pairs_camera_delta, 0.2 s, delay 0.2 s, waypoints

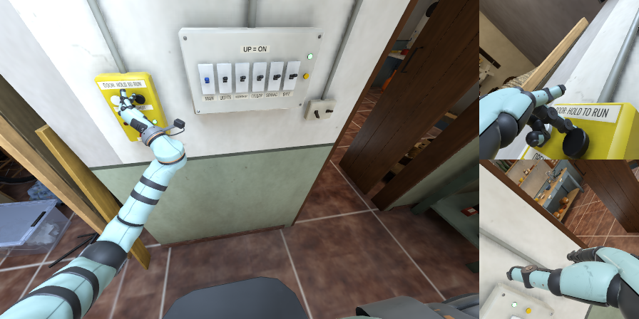R 346 -182 190, -71 -43 55, 67 -16 73, 66, tips 61 29 96, 20 108 94, 3 108 101. L -310 -176 473, -29 -81 51, 74 15 65, 0, tips 45 -73 75, 24 -43 106, 5 -37 62. Camera 1501, 1 -72 -69

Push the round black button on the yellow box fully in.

R: position x=+7 y=+0 z=+3 rotation rx=-0.1 ry=-0.2 rz=+0.2 grip=-39 thumb thumb_x=-8 thumb_y=+53 thumb_z=-30 index index_x=+1 index_y=+7 index_z=-7 middle middle_x=+0 middle_y=+17 middle_z=-11 | L: position x=+9 y=-3 z=+4 rotation rx=-0.5 ry=+0.2 rz=+0.9 thumb thumb_x=-18 thumb_y=+36 thumb_z=-9 index index_x=-12 index_y=+16 index_z=-7 middle middle_x=+0 middle_y=+0 middle_z=+1
